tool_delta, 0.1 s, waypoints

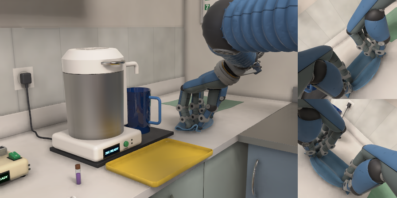R 241 342 1326, -11 99 5, -98 -11 16, 0, tips 27 65 199, 37 89 200, 7 85 200, -22 81 194. L 175 341 1181, -15 99 8, 72 16 -68, 0, tips 26 -62 198, 37 -86 201, 7 -85 200, -22 -81 194. Camera 371, 0 21 98, 100 1 0

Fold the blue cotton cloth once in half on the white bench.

R500499502501500500500t502526490i499484494m501492496r500500500 L500500503500500500501t503474490i499517493m501507497r500499500
